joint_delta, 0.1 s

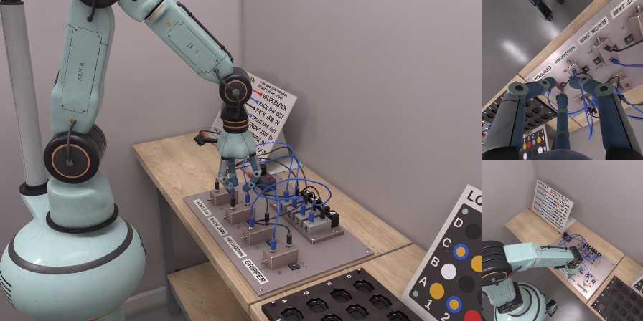R joints 31 6 127 3 43 -44, 309 -182 190, 0 0 -100, 98 19 0, 25, tips 0 -21 146, 18 11 146, -18 10 146. Torso joints 318. Camera -279 -1015 755, 53 73 -44, 81 -59 -2

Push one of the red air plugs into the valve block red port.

R469464501494530511500t500500500i501500500m500500500
